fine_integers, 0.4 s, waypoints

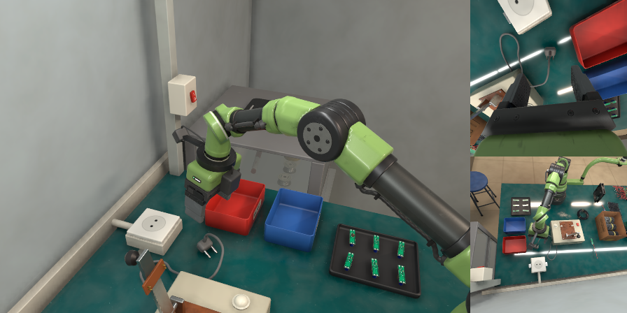R 423 -186 142, 17 -5 -98, -27 -96 0, 73. Camera 191 338 602, 28 -80 -53, -94 -34 2
42257,-18589,14157,30720,-4300,2678,7255

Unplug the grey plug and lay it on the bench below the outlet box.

41957,-18490,14805,30730,-4301,2666,7255
